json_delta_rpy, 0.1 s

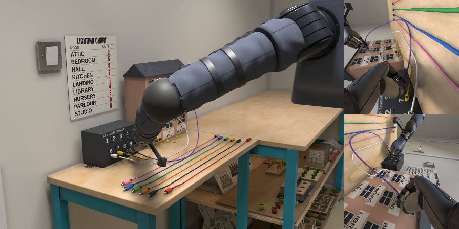R 650 -124 989, 82 3 -58, -4 100 0, 1, tips 15 35 124, 16 57 126, 7 44 67, -10 42 59, -21 40 54. L 637 156 817, 82 -1 -57, -4 100 -9, 0, tips 16 -36 124, 16 -58 125, 7 -44 67, -10 -42 59, -21 -41 54. Base. Camera -183 1057 1199, 57 -79 -21, -81 -58 -1

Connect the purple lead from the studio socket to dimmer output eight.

{"right": {"position": {"x": 0.9, "y": 0.6, "z": -0.1}, "grip": 0.00, "little": {"little_x": -0.4, "little_y": 1.0, "little_z": -1.2}}, "left": {"position": {"x": 0.2, "y": -0.1, "z": 0.5}, "middle": {"middle_x": 0.0, "middle_y": 0.0, "middle_z": -1.1}, "little": {"little_x": -0.3, "little_y": 0.0, "little_z": -1.3}}}
